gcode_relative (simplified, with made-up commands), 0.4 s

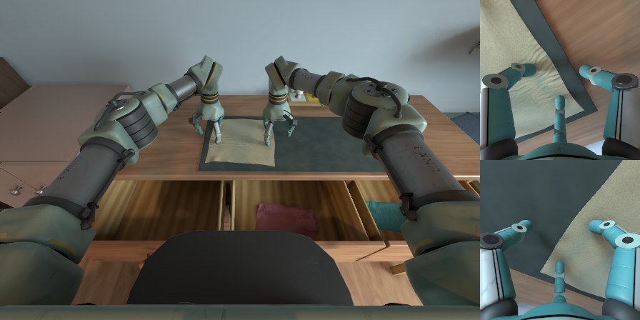R 643 -135 895, -1 -8 -100, 4 100 -8, 92, tips 0 -53 147, 47 29 146, -46 26 146. L 650 112 894, 1 8 -100, 3 100 8, 68, tips 0 41 145, 40 -25 146, -33 -19 145. Base. Head 0 50. Camera 102 0 1393, 63 0 -77, 0 -100 0

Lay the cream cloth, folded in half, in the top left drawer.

T1 G91 G1 X0.5 Y3.8 Z-0.6 A0.0 B0.0 C0.0 S30.2
T1 M100 (thumb) 0.0 30.5 -5.1
T1 M100 (index) -35.3 -19.9 -8.2
T1 M100 (middle) 34.8 -20.1 -8.2
T2 G91 G1 X0.4 Y-2.4 Z-0.6 A0.0 B0.0 C0.0 S79.1
T2 M100 (thumb) 0.0 14.0 2.6
T2 M100 (index) 22.7 -12.9 4.6
T2 M100 (middle) -22.0 -13.0 4.6
